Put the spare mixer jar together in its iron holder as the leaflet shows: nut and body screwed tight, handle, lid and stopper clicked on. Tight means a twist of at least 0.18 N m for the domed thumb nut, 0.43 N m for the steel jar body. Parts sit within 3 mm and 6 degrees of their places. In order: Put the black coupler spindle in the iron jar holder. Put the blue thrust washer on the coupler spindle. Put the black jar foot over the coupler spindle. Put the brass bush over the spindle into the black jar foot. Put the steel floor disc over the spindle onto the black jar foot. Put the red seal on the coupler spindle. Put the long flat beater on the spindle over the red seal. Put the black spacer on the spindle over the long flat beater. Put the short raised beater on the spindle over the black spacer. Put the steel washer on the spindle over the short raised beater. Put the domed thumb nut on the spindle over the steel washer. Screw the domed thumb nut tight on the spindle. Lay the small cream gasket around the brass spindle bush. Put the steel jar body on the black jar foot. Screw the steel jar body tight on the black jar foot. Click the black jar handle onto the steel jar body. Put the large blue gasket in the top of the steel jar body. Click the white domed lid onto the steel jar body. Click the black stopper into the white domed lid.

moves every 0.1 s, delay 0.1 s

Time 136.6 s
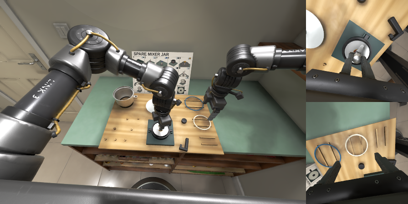C549 R573622338500600500495500400096e620530307 L511632322501600500517500402024e457537331

L499500500500562501500e506486496
L500500500500562500500
L500500500500562500500e507485495
L500500500500562500500
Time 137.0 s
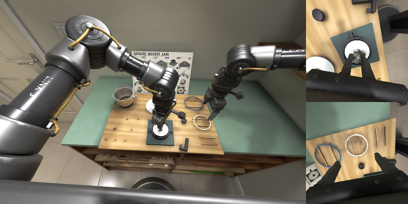C549 R573622338500600500495500400096e620530307 L511632322500600500435500424024e459532329

L499500500501563500500
L499500500501562500500e507487494
L500500501500561500500
L500500501500561500500
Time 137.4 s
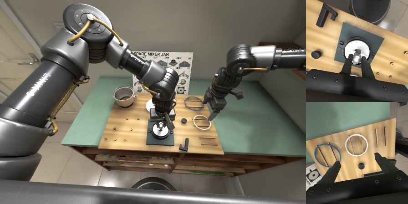C549 R573622338500600500495500400096e620530307 L511632322500600500400500503024e461526327

L500500500500562500500
L500500500501562500500e505495497
L500500500501562500500e501500500
L500500501500562500500e499501501
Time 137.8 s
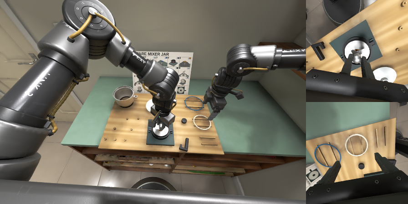C549 R573622338500600500495500400096e620530307 L511632322500600500439500579024e464523325

L500500501500562500500
L500500501500562500500e500500500
L500500500501561499500
L500500500500562499500e497503502
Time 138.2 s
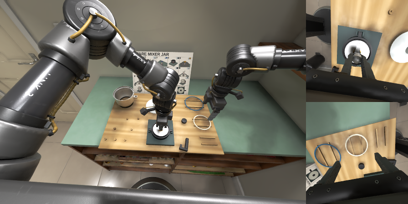C549 R573622338500600500495500400096e620530307 L511632322500600500522500597024e464523325

L500500500500562500500
L500500500500562500500e499502501
L500500500500562500500
L500500500500562500500
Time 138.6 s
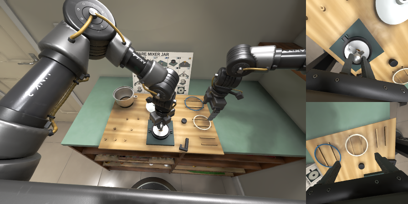C549 R573622338500600500495500400096e620530307 L511633322500600500590500544024e464523325

L500500500500549500500
L500500500500525500500
L500500500500507500500
hold
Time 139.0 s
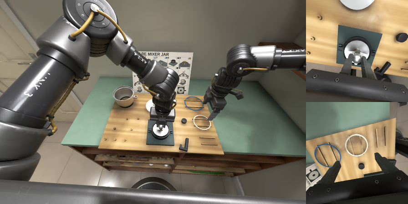C549 R573622338500600500495500400096e620530307 L511633322500600500600500491024e465521324

hold
L500500500500500500515
L500500500500500500511
hold
hold
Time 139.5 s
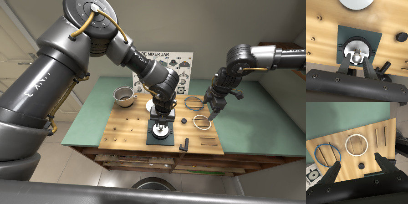C549 R573622338500600500495500400096e620530307 L511633322500600500600500490039e466521324

hold
hold
L500500500500487500500
L500500500500463500500
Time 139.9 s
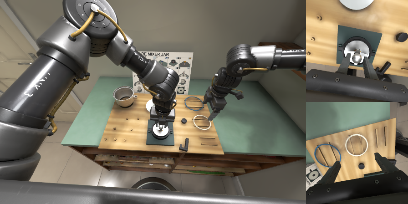C549 R573622338500600500495500400096e620530307 L511633322500600500600500492035e466521324

L500500500501446500500
L499500500501439500500
L500500499500439500500
L500500500500438500500
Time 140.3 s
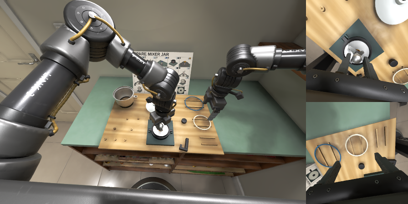C549 R573622338500600500495500400096e620530307 L511633322500600500578500563035e463525326

L500500500500438500500
L500499500500438500500e494510504
L500500500500438500500
L500500499501438500500
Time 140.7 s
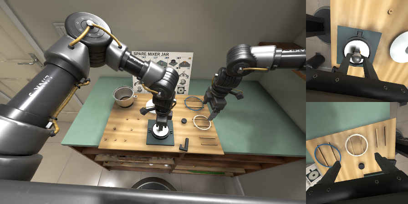C549 R573622338500600500495500400096e620530307 L511632322500600500490500599035e459531329

L500500499500438500500
L500500500500438500500
L500500500500439500500e498510502
L500500500500439500500
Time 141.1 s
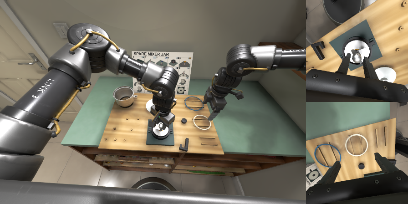C549 R573622338500600500495500400096e620530307 L511632322500600500423500563035e457536330

L500500500500438501500e499503501
L500500499500439500500e500499500
L500500499500439500500
L500500500500439500500e500499500
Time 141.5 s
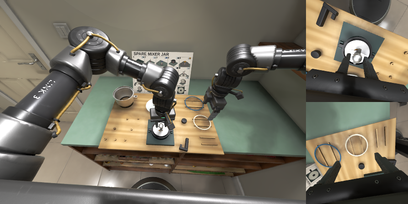C549 R573622338500600500495500400096e620530307 L511633322500600500402500481035e457538331

L499500500500437501500
L499499500500439501500e500498500
L500500499500439500500e502497499
L500500500500439500500
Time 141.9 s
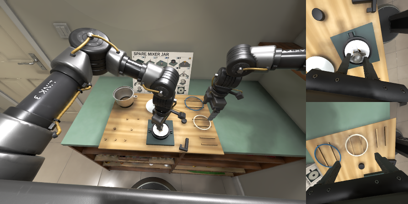C549 R573622338500600499495499400096e620530307 L511632322500600500453500412035e457539331

L500500500500438500500e500499500
L500500500500438500500e500499500
L500500500500439500500
L500500499500439500500e497510502
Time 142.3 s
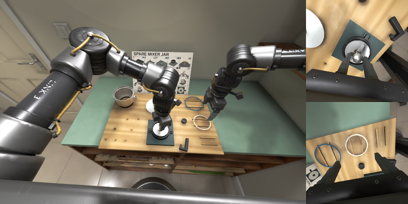C549 R573622338500600500495500400096e620530307 L511633322500600500539500408035e457538331

L499500500500451500500
L500500500500475500500
L500500500500493500465
hold
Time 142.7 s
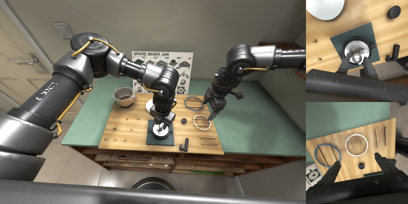C549 R573622338500600500495499400096e620530307 L511633322500600500582500442035e456541331

hold
hold
hold
hold
L500500500500513500500
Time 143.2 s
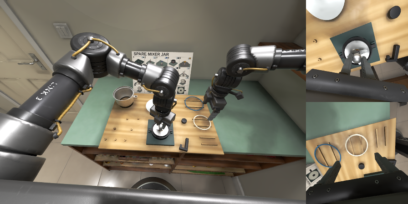C549 R573622338500600500495500400096e620530307 L511633322500600500581500442024e456541331

L500500500500537500500
L500500500500554500500e503488498
L500500500500561500500
L500500500500562500500
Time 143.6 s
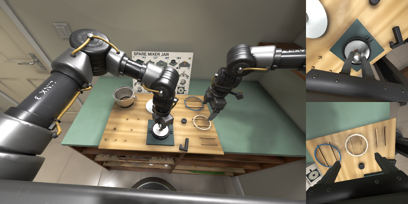C549 R573622338500600500495500400096e620530307 L511633322500600500538500408024e456539331

L500500500500561500500e506487496
L499500500500563500500
L499500500500562500500
L499500500501562500500e505487496
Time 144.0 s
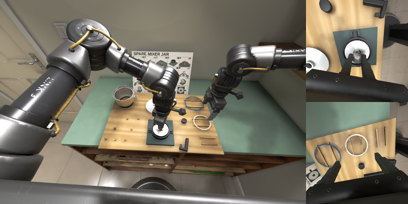C549 R573622338500600500495500400096e620530307 L511632322500600500453500412024e458534330

L500500500500561500500
L500500500500562500500e509486494
L500500500500562500500
L500500500500563500500
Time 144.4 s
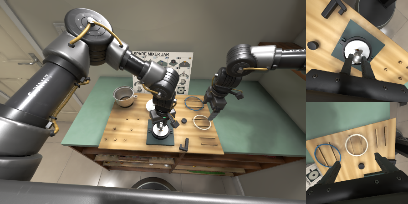C549 R573622338500600500495500400096e620530307 L511633322500600500402500481024e461528328

L500500500500562500500e508487494
L500500500500562500500
L500500500501561499500e502496498
L500500500501562499500
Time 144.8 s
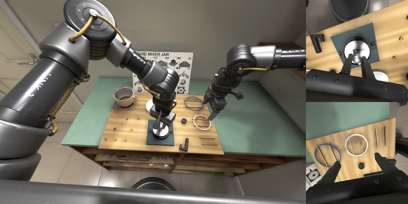C549 R573622338500600500495500400096e620530307 L511633322500600500423500564024e464523326

L500500501500562500500e498502501
L500500501500562500500
L500500501500562500500e498503502
L500500500500562500500
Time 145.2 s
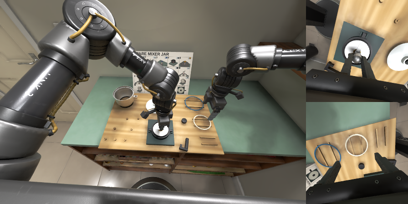C549 R573621338500600500495500400096e620530307 L511633322500600500501500600024e464523325

L500500500500562500500e501501500
L500500500500562500500e499499500
L500500500500562499500e498502501
L500500500500562499500e499500500
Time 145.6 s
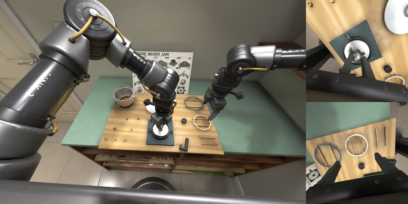C549 R573622338500600500495500400096e620530307 L511633322500600500578501563024e464523325

L500500500500561500500
L500500500500549500500
L500500500501525500500
hold
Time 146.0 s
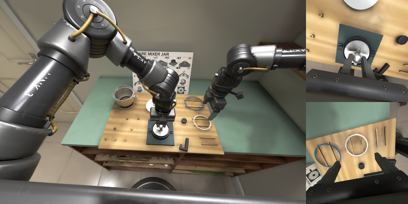C549 R573621338500600500495500400096e620530307 L511633322500600500600500492024e465522325

hold
hold
L500500500500500500515
L500500500500500500510
hold
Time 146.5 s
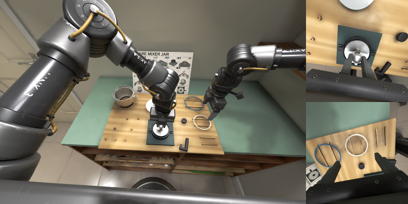C549 R573621338500600500495500400096e620530307 L511633322500600500600500490027e465521324

hold
hold
hold
L500500500500487500500
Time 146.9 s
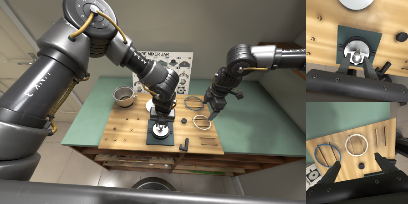C549 R573621338500600500495500400096e620530307 L511633322500600500600500490034e465521324

L500500500500464500500
L500500500500447500500
L499500500500441500500
L499500500500440500500
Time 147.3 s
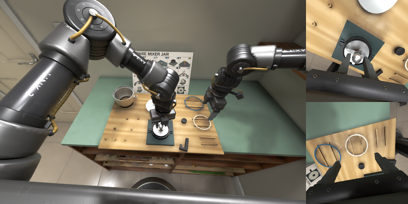C549 R573622338500600500495500400096e620530307 L511633322500600500595500532034e463524326

L500499500500440500500
L500500500500440500500e495510504
L500500500500440500500
L500500500500440500500
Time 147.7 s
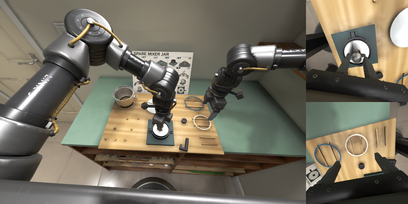C549 R573621338500600500495500400096e620530307 L511633322500600500537500593034e460529328

L500500500500440500500
L499500500500440500500
L499500500500439501500
L500500500500440501500
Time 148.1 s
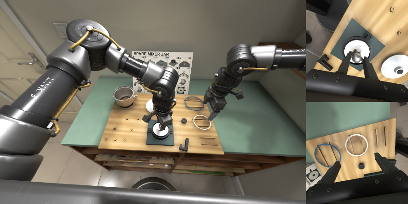C549 R573622338500600500495500400096e620530307 L511633322500600500454501589034e457535330

L501500499501440500500e498508502
L500500500501441500500e501502500
L500500499500441500500e500498500
L500500499500440500500
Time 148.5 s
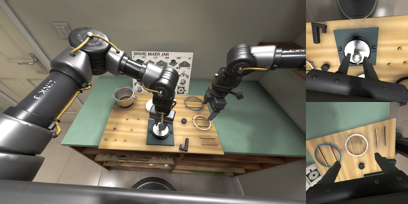C549 R573622338500600500495499400096e620530307 L511633322500600500403500523034e456538331

L500500500500441500500e502498499
L499500500500440500500
L500499500500441500500e498502501
L500500499499441500500e500499500
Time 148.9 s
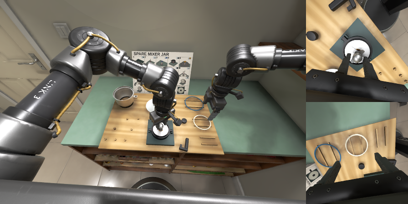C549 R573622338500600500495500400096e620530307 L511633322500600500425500433034e456539331

L500500500500440500500e500498500
L500500500500439500500e502498499
L500500500500440500500e502498499
L499500500500452500500
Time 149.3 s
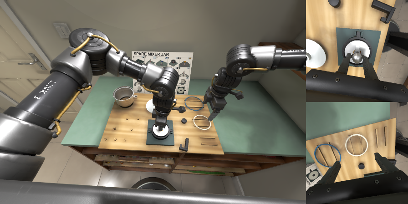C549 R573622338500600500495499400096e620530307 L511633322500600500490500400034e457538331

L500500500500475500500
L500500500499494500465
hold
L500500500500500500500
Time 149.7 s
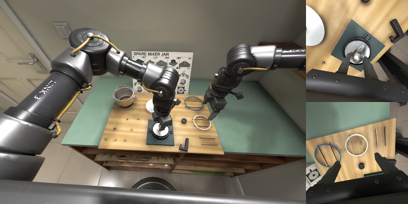C549 R573622338500600500495500400096e620530307 L511633322500600500533500406034e457539331

hold
L500500500500513500500
L499500500500537500500
L500500500500554500500e504486497
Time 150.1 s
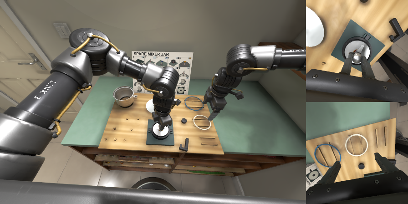C549 R573622338500600500495500400096e620530307 L511633323500600500520500402024e457538331

L500500500500559500500
L500500500500561500500
L499500500501561500500
L499500500501561500500e505486496
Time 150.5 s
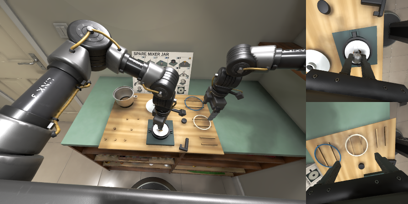C549 R573622338500600500495500400096e620530307 L511633323500600500449500414024e458534330

L499500500500562500500
L500500500500560500500
L500500500500561500500e508486494
L500500500500561500500
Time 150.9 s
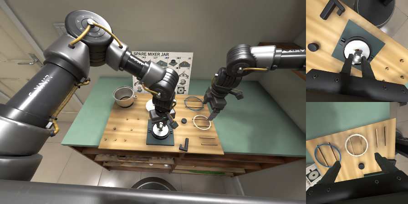C549 R573622338500600500495500400096e620530307 L511633322500600500400500494024e461527327

L500500500500561500500
L500500500501561500500
L500500501501562500500e503496498
L500500501500561500500
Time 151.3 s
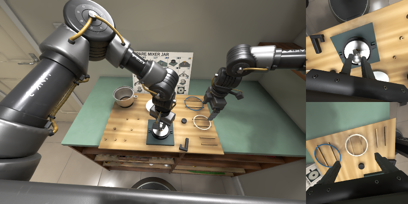C549 R573622338500600500495500400096e620530307 L511633322500600500424500565024e463524326

L500500500500561500500e500501500
L499500500500561500500
L499500500500561500500e499502501
L499500500500562500500
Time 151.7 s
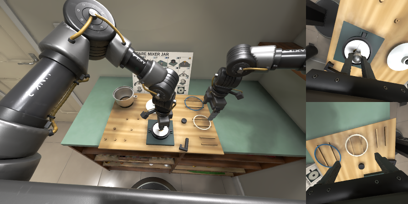C549 R573622338500600500495500400096e620530307 L511633322500600500500500600025e464523325

L500500500500562500500e498504502
L500500500500549500500
L500500500500526500500
hold
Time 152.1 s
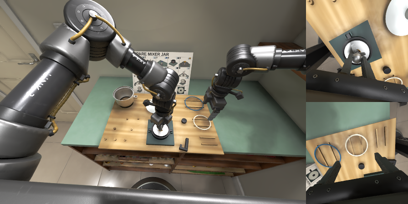C549 R573622338500600500495500400096e620530307 L511633322500600500572500569025e463524326

hold
hold
L500500500500518500500
L500500500500531500500e501498499
